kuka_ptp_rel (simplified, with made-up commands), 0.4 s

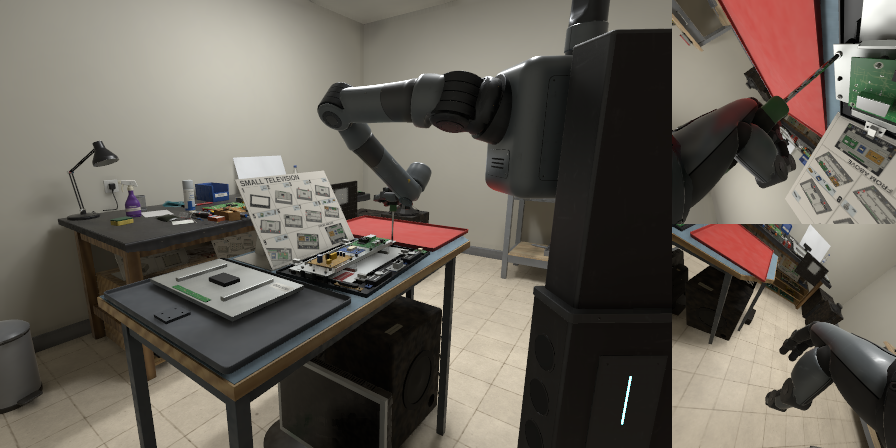R joints -35 105 2 84 -26 44 102, 469 -516 184, 0 0 -100, 84 54 0, 63, tips 16 7 123, 27 86 125, 6 86 125, -16 86 121. L joints 75 74 -112 117 -1 -71 28, 596 330 169, 47 85 -22, -76 52 38, 0, tips 23 -35 94, 25 -41 67, 6 -39 66, -13 -37 59. Torso joints 739. Base. Camera -683 453 370, 98 1 -22, 1 -100 -1

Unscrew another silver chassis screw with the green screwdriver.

R: PTP_REL {A1 0.20, A2 0.09, A3 -0.31, A4 -0.01, A5 0.21, A6 -0.03, A7 -0.15}
R: GRIP(62.0)
L: PTP_REL {A1 -1.16, A2 -6.42, A3 4.70, A4 -2.20, A5 13.32, A6 -15.88, A7 2.69}
